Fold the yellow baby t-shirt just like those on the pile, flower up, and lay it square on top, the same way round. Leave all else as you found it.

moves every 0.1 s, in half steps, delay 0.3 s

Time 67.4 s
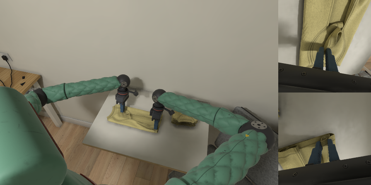C546 R517748410491595470472469409013e604657337 L464747442491595471473469409013e347690425

R502496508521500494505 L504498507521500494505
R502496508521500494500 L504498509521500492500e494494501
R504496507521500494505 L503498510521500492505
R501494506523500493500 L504494507521500494500
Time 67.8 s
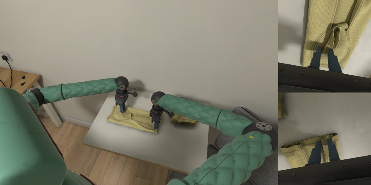C546 R518748411496599486471485406023e606655334 L465747443496599487472486405023e343689424

R501494506521500494505 L504496504520500495505
R501494506515500495500 L504496507515500495500
R503496505510500497505 L502498508512500496505
R503498505505500497500 L504498507
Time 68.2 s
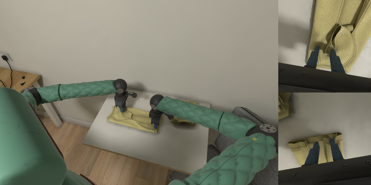C546 R518748413501600502471502404033e608654331 L465747445501600502472502404033e341688424

R504498504 L504498507502500499500
R502496504
hold
hold
